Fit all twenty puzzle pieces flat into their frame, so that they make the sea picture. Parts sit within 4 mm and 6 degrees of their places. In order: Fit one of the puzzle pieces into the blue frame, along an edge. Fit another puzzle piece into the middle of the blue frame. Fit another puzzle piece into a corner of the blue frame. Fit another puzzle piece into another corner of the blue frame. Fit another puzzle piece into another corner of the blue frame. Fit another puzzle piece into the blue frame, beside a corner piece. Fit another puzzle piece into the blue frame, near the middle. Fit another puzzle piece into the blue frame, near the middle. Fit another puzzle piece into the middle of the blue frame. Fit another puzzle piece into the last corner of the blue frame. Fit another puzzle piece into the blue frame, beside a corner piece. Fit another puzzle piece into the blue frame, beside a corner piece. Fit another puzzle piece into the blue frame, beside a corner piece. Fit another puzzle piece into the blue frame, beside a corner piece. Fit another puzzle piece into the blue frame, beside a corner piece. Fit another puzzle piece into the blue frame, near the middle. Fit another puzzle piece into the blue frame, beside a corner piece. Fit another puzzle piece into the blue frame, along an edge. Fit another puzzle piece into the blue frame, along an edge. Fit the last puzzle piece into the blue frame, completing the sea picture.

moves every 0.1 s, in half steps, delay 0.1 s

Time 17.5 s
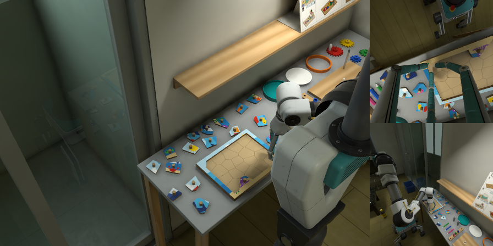C547 R577802493499600500401499515022t500483699i515509699m485509699e661704462

R623496587499456498500
R621496585499458498500
R609498579499462498500
R592502565500466500500
R565504544500476500500
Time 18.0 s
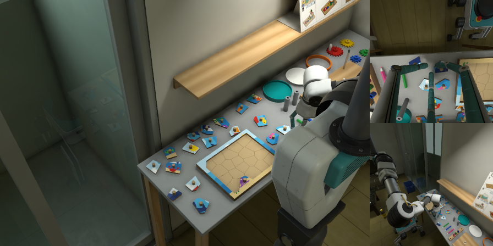C547 R601802510500600500401500484022t500483699i515509699m485509699e669682470

R539504526502486499500
R518502511
hold
hold
hold
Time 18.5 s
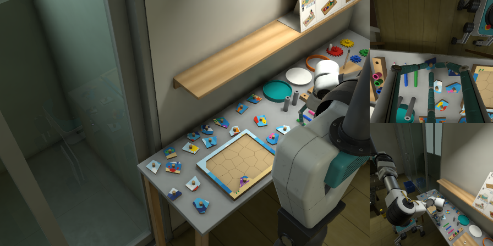C547 R608803516500600500403500476022t500483699i515509699m485509699e669679471

R501498498500500500500
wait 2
R499496496
R499502496
R498510499
R498522499
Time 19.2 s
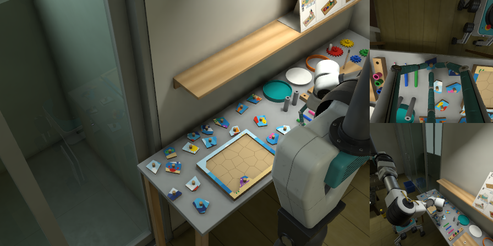C547 R608804516500600500403500476022t500483699i515509699m485509699e669679470

R498528499
R499530498t500504500i496498500m504498500
R499524498
R499516498t500504500i496498500m504498500
Rt500504500i496498500m504498500
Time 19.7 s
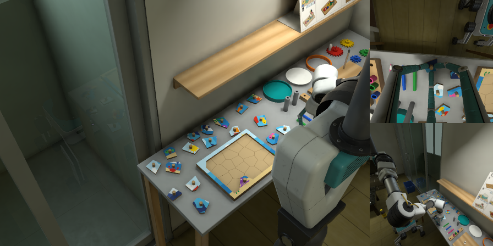C547 R608809516500600500403500476015t500486699i512507699m488507699e668686469

Rt500504500i496498500m504498500
Rt500504500i496498500m504498500
R499490498t500501500i498498499m503498499
R499476498t500505498i493495497m508495497
R497456497t500509496i487492494m513493494
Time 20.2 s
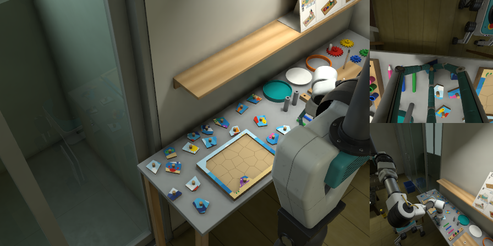C547 R607810516500600500403500476009t500489700i510506700m491505700e668685469

R492438494t500511496i486492494m513492494
R473438487500504500500t500510496
R446452478500510500500
R416472468500516500500
R388486460500522500500t500509497
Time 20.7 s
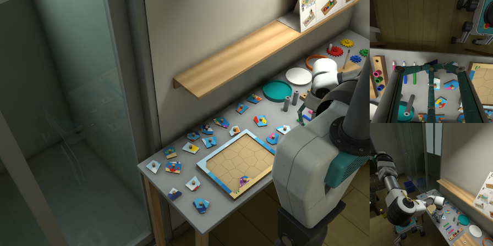C547 R602800514500600500402500479007t500490699i509505699m492505699e668681471

R369494453500524500500
R358496450500526500500e434636480
R356496450500528500500
R356496449500528500500
R356498449500528500500
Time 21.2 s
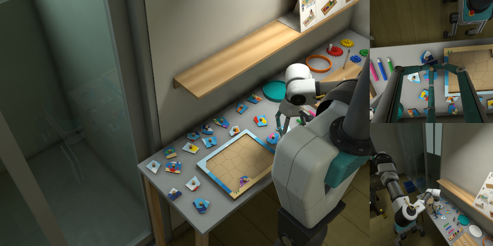C547 R576799505500600500400500497007t500490699i509505699m492505699e654708467

R354498449500528500500
R358498450500526500500
R363498451500526500500
R383504457500522500500
R409512466502518501500m513494494
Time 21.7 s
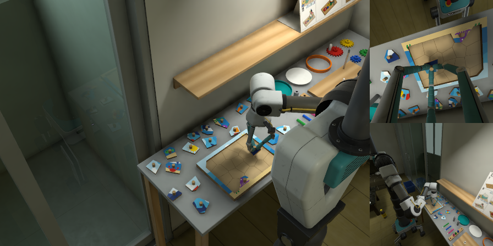C547 R547799495500600500401500516007t500490699i509505699m492505699e631727465

R441520478502512501500
R467524487
R487520491
hold
R501504498
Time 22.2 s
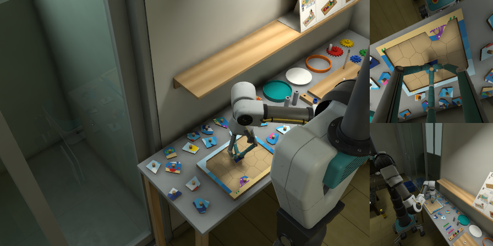C547 R537803491500600500403500523007t500490699i509505699m492505699e624731463

hold
hold
hold
R500498500499500502500
R501500502499500504500
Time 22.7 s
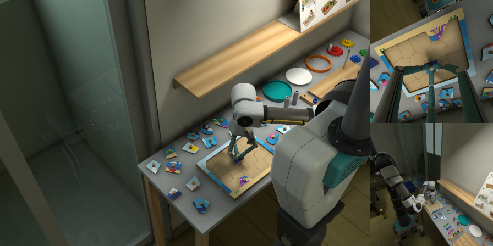C547 R537804491499600500403499523007t500490699i509505699m492505699e624731463

R501502502
R500506500
R499508498
R499510498
R499510498
